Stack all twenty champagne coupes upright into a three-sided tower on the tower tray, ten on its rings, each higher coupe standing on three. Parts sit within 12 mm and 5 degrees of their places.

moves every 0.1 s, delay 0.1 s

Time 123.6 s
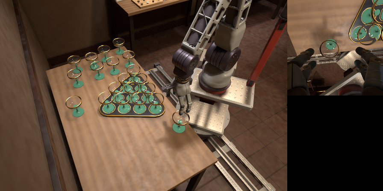C548 R538677399499600500458499591103t518440647i518560647m482560647r482440647e583541438

R512499491499490500500
R509499494500493500500
R505500496500496499500
hold
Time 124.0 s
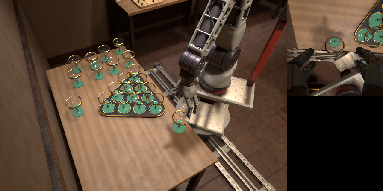C548 R543676395500600500445500584103t518440647i518560647m482560647r482440647e585541438

hold
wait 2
R500500499 B499499500
R501500498 B499498500
R501500497 B498498500
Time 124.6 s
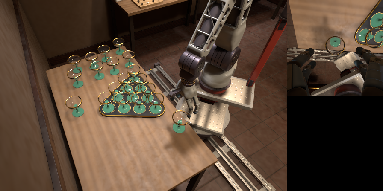C548 R543676395500600500445500584103t518440647i518560647m482560647r482440647e585541438

R502500496 B497498500
R503499496 B497496500
R502500495 B497495500
R502500495 B496495500
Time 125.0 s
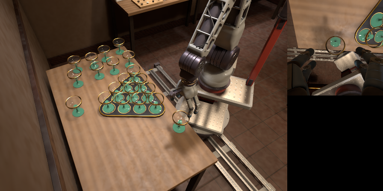C548 R543676395500600500445500584103t518440647i518560647m482560647r482440647e584541439

R503500494 B496495500
R504500493 B495494500
R504500492 B495493500
R504500492 B494493500
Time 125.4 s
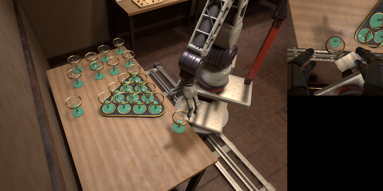C548 R543676395500600500445500584103t518440647i518560647m482560647r482440647e582541441

R505501491 B494493500
R506500491 B494492500
R504500490 B493491500
R506499490 B492490500
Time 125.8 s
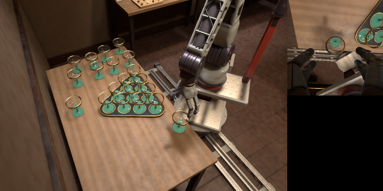C548 R543677394500600500445500584103t518440647i518560647m482560647r482440647e580542442

R506500488 B492490500
R506500488 B492490500
R506500488 B492489500
R507500488 B491489500
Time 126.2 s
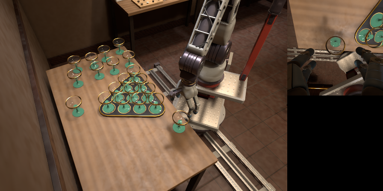C548 R543676394500600500445500584103t518440647i518560647m482560647r482440647e578542445

R507500487 B490489500
R507500486 B490488500
R507500486 B491487500
R508500486 B490487500
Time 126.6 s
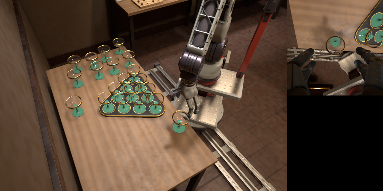C548 R543676395500600500445500584103t518440647i518560647m482560647r482440647e574542449

R507501485 B489488500
R508500485 B490487500
R508500485 B490487500
R508500485 B489487500
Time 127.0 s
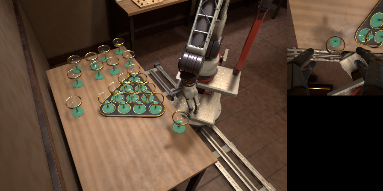C548 R543676394500600500445500584103t518440647i518560647m482560647r482440647e570543451

R508500485 B489486500
R508500485 B489486500
R508499485 B489486500
R508500484 B489486500
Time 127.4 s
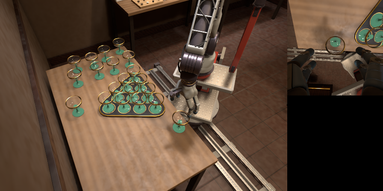C548 R543676395500600500445500584103t518440647i518560647m482560647r482440647e568544453

R508500484 B489486500
R509500484 B489486500
R508501484 B489486500
R508500484 B489486500
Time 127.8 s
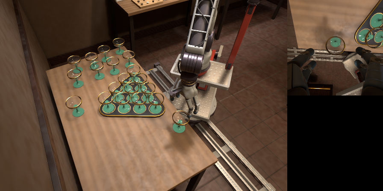C548 R543676395500600500445500584103t518440647i518560647m482560647r482440647e564545456

R508500485 B489487500
R508500485 B489487500
R508500485 B490486500
R508500485 B489486500
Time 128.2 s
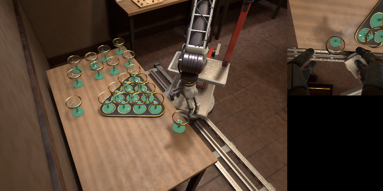C548 R543676395500600500445500584103t518440647i518560647m482560647r482440647e562546458

R508500485 B489487500
R508500486 B490487500
R507500486 B490488500
R507499486 B490488500
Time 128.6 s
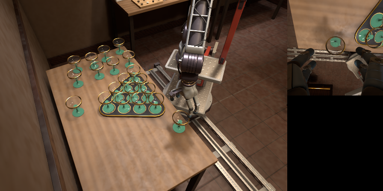C548 R543676395500600500446500584103t518440647i518560647m482560647r482440647e558548461

R507501486 B491488500
R507501487 B491489500
R507499488 B491489500
R506500488 B492489500
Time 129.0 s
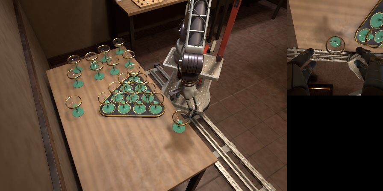C548 R543676395500600500445500584103t518440647i518560647m482560647r482440647e556550463

R506500488 B492490500
R506500489 B492491500
R505500490 B493491500
R505501490 B493491500
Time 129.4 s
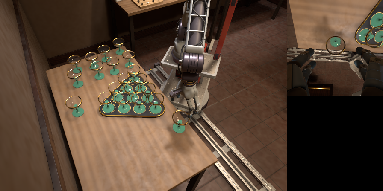C548 R543676394500600500446500584103t518440647i518560647m482560647r482440647e555551464

R505500491 B493491500
R505499491 B494492500
R504500492 B494493500
R504500493 B495494500
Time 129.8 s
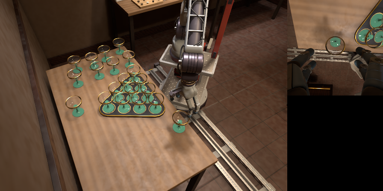C548 R542676395500600500445500584103t518440647i518560647m482560647r482440647e553552465

R503500494 B495494500
R503501494 B496495500
R503500495 B496495500
R502500495 B497496500
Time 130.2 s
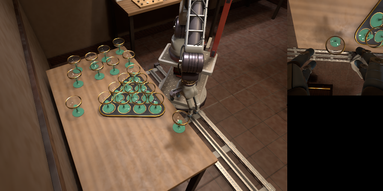C548 R543676395500600500445500584103t518440647i518560647m482560647r482440647e552553466

R502499496 B497496500
R501501496 B498497500
R502500498 B498498500
hold
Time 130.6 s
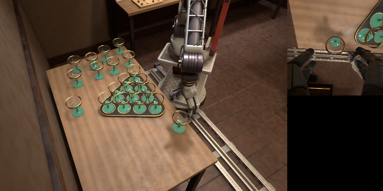C548 R542676395500600500445500584103t518440647i518560647m482560647r482440647e551553467

R501499499
hold
R500500500
hold
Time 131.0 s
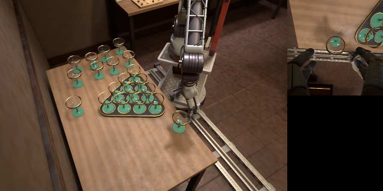C548 R543676394500600500445500584103t518440647i518560647m482560647r482440647e552554467

hold
R500511500
R500522500
R500532500
R500535501
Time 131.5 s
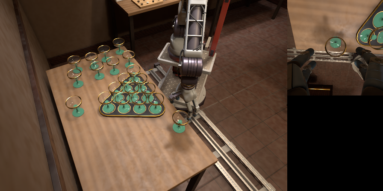C548 R543684395500600500445500584103t518440647i518560647m482560647r482440647e551556462

R500533501
R500525501
R500514501
hold
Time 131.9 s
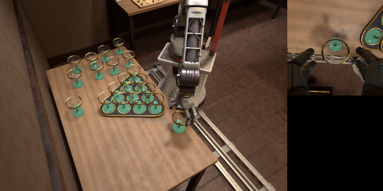C548 R543695395501600500445500584103t518440647i518560647m482560647r482440647e550560457

hold
hold
R500508500
R500516501
R500519502
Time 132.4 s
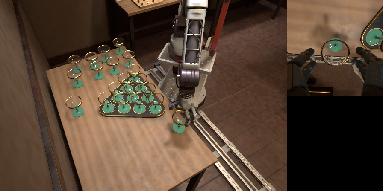C548 R543696395500600500445500584103t518440647i518560647m482560647r482440647e550561455

R500515501
R500509500
R500503500
hold
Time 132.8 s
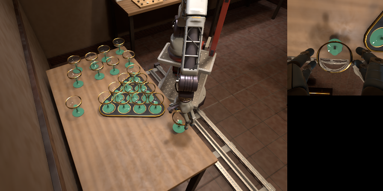C548 R543703395500600500445500584103t518440647i518560647m482560647r482440647e550564451

Rt500502500i500499500r500501500
Rt500505500i500496500m500496500r500504500
Rt500508500i500493500m500493500r500508500
Rt500510500i500490500m500490500r500510500
Rt500508500i500489500m500489500r500511500
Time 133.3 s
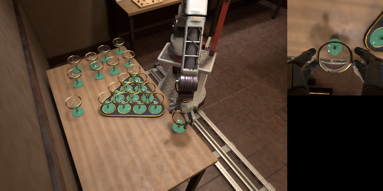C548 R543703395500600500445500584091t518447647i518554647m482555647r482446647e550564451

Rt500505500i500489500m500489500r500511500
Rt500504500i500496500m500490500r500505500
Rt500505500i500496500m500496500r500499500
Rt500502500i500500499m500500499r500501500
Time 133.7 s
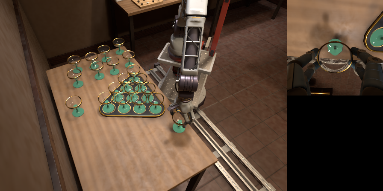C548 R543703395500600500445500584074t518455647i518545647m482543647r482454647e550564451

Rt500498500i500494500m500495500r500507500
Rt500502500i500489499m500488499r500513499
Rt500506500i500485499m500485499r500515499
Rr500516499
hold
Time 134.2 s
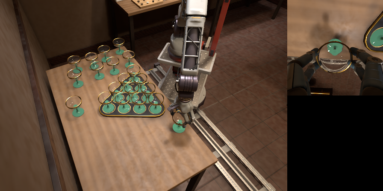C548 R543703395500600500445500584072t518454647i518543647m482541647r482455647e550564451

hold
R500494500
R500487500
R500479500
R500473500
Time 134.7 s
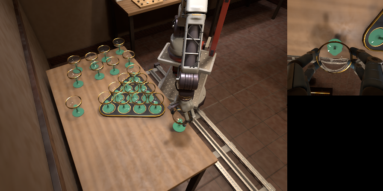C548 R543698395500600500445500584072t518454647i518543647m482541647r482455647e550562455

R500464501
R499459501
R499454500
R497454502500499500500
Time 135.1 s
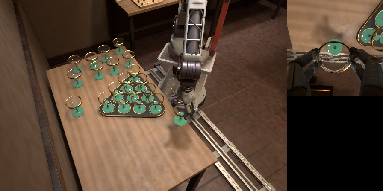C548 R543684396500600500445501584072t518454647i518543647m482541647r482455647e551557462

R487462512500498500500
R475474522501497500500
R467487530501496500500
R463495533500496500500
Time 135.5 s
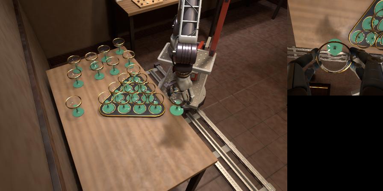C548 R533669404500600500442500581072t518454647i518542647m482541647r482455647e549549477

R462499534500496500500
R463500534500495500500
R464501534500495500500
R464500534501495501500
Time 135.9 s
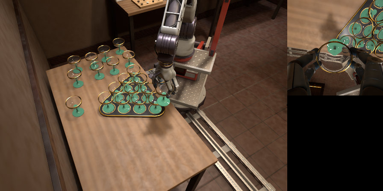C548 R519669417501600499437501578072t518454647i518542647m482541647r482455647e546547484

R466500532501496501500
R470501529500496501500
R476504523500497501500
R482508518501498500500
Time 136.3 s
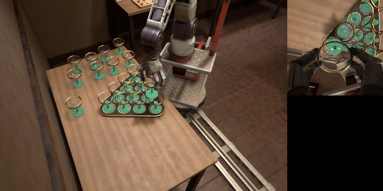C548 R506670430501600499432501574072t518454647i518543647m482541647r482455647e542545491

R489512510501499500500
R496512504
R500507501
hold
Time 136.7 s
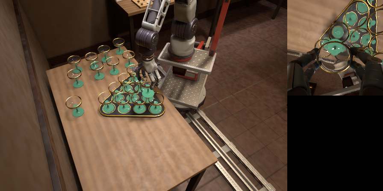C548 R502674434501600500431500573072t518454647i518542647m482541647r482455647e539546490

hold
R499501500
R498503501
R498504501
R499503501
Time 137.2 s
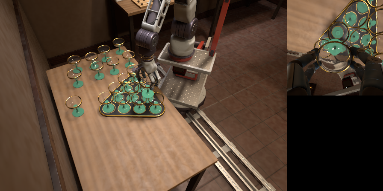C548 R501675434501600500432500573072t518454647i518542647m482541647r482455647e539546490

R500503501
R500502501
hold
hold
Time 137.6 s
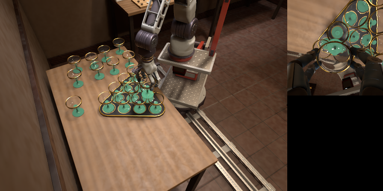C548 R501676434501600500432500573072t518454647i518542647m482541647r482455647e538546489

Rt500504500i500491499m500491499r500512499
Rt500501500i500497500m500497500r500504500
Rt500499500i500501500m500501500r500499500
hold
Rt500499500i500501500m500501500r500499500
Rt500499500
Rt500497500i500503500m500503500r500497500
Rt500494500i500508500m500509500r500493500
Rt500491500i500511500m500513500r500491500
Rt500489500i500512500m500513500r500490500
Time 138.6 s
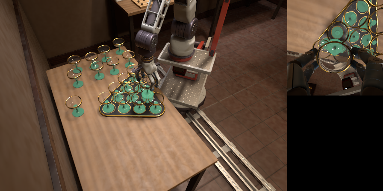C548 R501676434501600500432500573089t518447647i518551647m482551647r482447647e538546489

Rt500493500m500509500
Ri500505500
hold
hold
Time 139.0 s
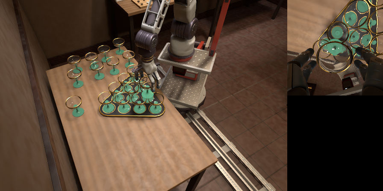C548 R501676434501600500432500573104t518440647i518560647m482560647r482440647e538546489

hold
hold
R500491500
R499481500
R493473500500502500500
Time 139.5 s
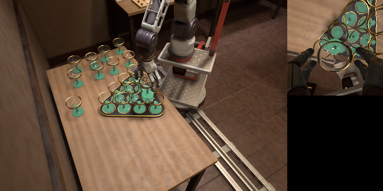C548 R501674434500600500432500573104t518440647i518560647m482560647r482440647e539546490

R484474499500504500500
R470486497500508500500
R456501496500511500500
R449508495500513500500
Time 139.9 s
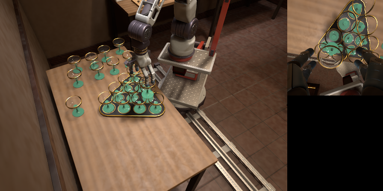C548 R492666433500600500438501578104t518440647i518560647m482560647r482440647e539545493

R449507496500514500500
R449507495501514500500
R448507495500513501500
R448508496500513501500
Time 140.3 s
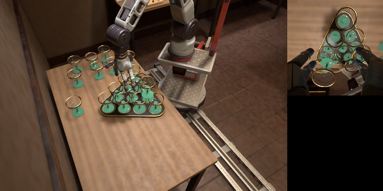C548 R470669431501600500455500589104t518440647i518560647m482560647r482440647e526551486

R449508496500513501500
R449508495500513501500
R449507495500513501500
R449507496500513500500
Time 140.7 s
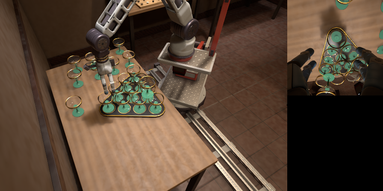C548 R445673429501600500476500597104t518440647i518560647m482560647r482440647e508561479

R449507496500513500500
R449508496500514501500
R449509496500514501500
R450509495500513501500
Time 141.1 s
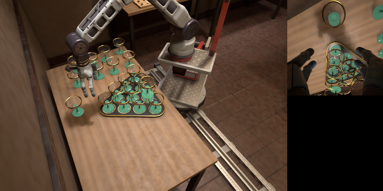C548 R423676427501600500496500600104t518440647i518560647m482560647r482440647e494574475

R451510495500512501500
R456516496500511501500
R463523497500510500500
R474529497500507500500
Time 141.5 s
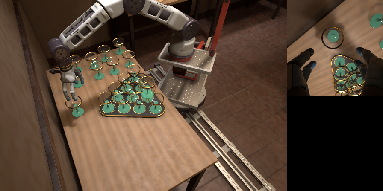C548 R406681426501600500511500599104t518440647i518560647m482560647r482440647e483586473

R483533499499504501500
R491529500499502501500
R496523500
R499513499
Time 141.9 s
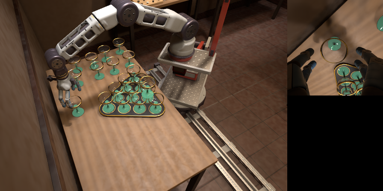C548 R399695425501600500517500599104t518440647i518560647m482560647r482440647e475600470

hold
hold
hold
R500508500
R500515500
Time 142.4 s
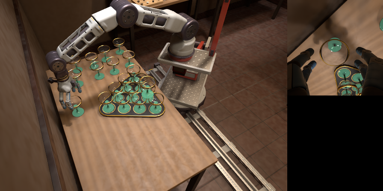C548 R399696425500600499517500599104t518440647i518560647m482560647r482440647e475601470

R500518500
R500514500
R500509500
hold
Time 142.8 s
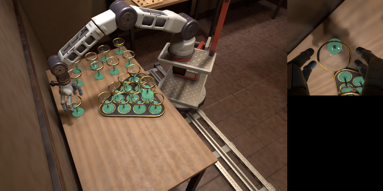C548 R399703425501600500516500599104t518440647i518560647m482560647r482440647e474603469

hold
Rt500503500i500499500r500501500
Rt500506500i500496500m500497500r500504500
Rt500509500i500492500m500493500r500508500
Rt500510500i500490500m500490500r500510500
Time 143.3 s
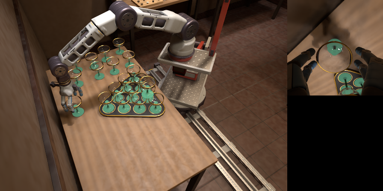C548 R399703425500600500516500599094t518446647i518556647m482557647r482444647e474603469

Ri500489500m500490500r500511500
Rt500505500i500489500m500490500r500511500
Rt500504500i500496500m500490500r500504500
Rt500505500i500496500m500496500r500500499
